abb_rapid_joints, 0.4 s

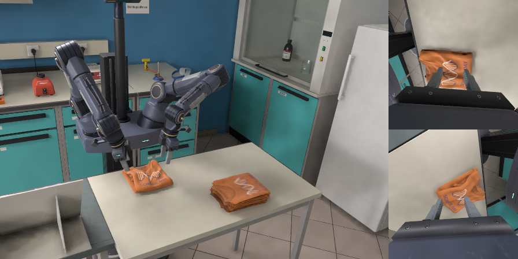R joints -6 35 -2 107 3 46 -67, 414 -109 138, -14 34 -93, -92 29 25, 53. L joints 24 54 55 111 -61 62 -25, 400 75 117, -8 -14 -99, 100 -1 -8, 51. Torso joints 575. Base. Camera 1613 -454 898, -79 44 -43, 46 89 6
T_ROB_R: MoveAbsJ [-6.4,34.7,-2.5,107.3,2.7,46.1,-66.9], vmax, fine, tool0;
T_ROB_R: g_MoveTo 53.1;
T_ROB_L: MoveAbsJ [24.3,53.8,54.6,110.9,-61.2,62.2,-25.3], vmax, fine, tool0;
T_ROB_L: g_MoveTo 50.6;
Set_torso [575.4];
Set_base [0.0,0.0,0.0];

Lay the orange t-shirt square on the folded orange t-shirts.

T_ROB_R: MoveAbsJ [-14.0,39.6,-3.8,101.6,-7.3,49.1,-67.4], vmax, fine, tool0;
T_ROB_R: g_MoveTo 48.6;
T_ROB_L: MoveAbsJ [23.4,55.6,54.4,102.7,-57.8,67.7,-31.9], vmax, fine, tool0;
